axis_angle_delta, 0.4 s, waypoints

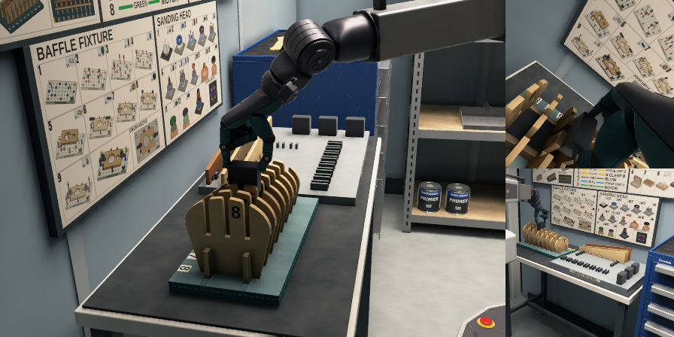R 787 333 187, 0 0 -100, 99 -14 0, 25, tips 14 16 122, 15 80 123, 7 33 70, -8 29 64, -17 31 57. Base. Camera 625 1204 518, 16 -92 -36, -99 -15 -4

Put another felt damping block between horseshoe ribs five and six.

position: 0.0 -0.2 -3.4; gripper: 1.0; thumb: 0.2 1.4 -0.2; index: 0.2 -1.4 0.0; middle: 0.0 0.0 0.0; ring: 0.0 0.0 -0.1; little: 0.2 0.0 0.0
base: 0.0 0.0 0.0
